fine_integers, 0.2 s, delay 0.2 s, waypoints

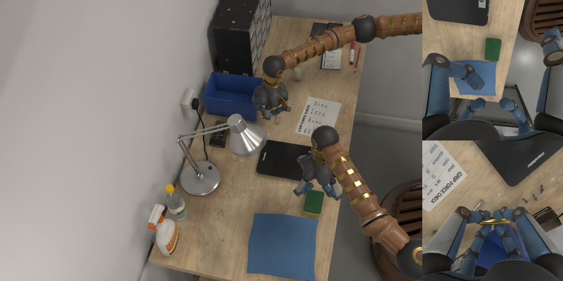R 823 -12 108, 10 -3 -99, 99 4 9, 22, tips 0 -20 177, 18 -3 176, -3 21 176, -22 4 177. L 570 354 207, 4 0 -100, -62 -78 -2, 147, tips 0 132 168, 34 0 132, 0 -35 132, -34 0 132. Camera 495 1227 1710, 26 -53 -81, -95 -28 -13
82305,-1200,10809,21154,21965,657,2170,0,-2010,17716,1802,-341,17628,-297,2120,17632,-2183,410,17712,57006,35353,20686,-29541,10348,-527,14708,0,13201,16794,3398,-19,13221,-1,-3467,13195,-3425,-13,13219

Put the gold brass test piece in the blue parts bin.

82811,-4707,11309,17290,24099,1121,612,-200,-512,16817,68,1182,16501,1275,320,16530,102,-1281,16322,57013,35418,20671,-29552,10371,-628,14673,0,13133,16877,3406,-20,13212,10,-3462,13157,-3432,-11,13209
